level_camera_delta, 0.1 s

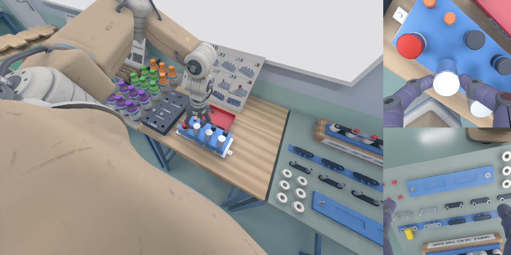R 613 300 -61, 0 100 0, -72 0 70, 126, tips 0 -74 146, 0 74 147. L 23 507 359, 0 100 0, 99 0 17, 26, tips 0 21 145, 0 -22 146. Base. Head 44 55. Camera 575, 0 82 57, 100 0 0

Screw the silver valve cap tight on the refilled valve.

R500500500500500500500 L500499500501551500485t500465480i500549467 B500500500
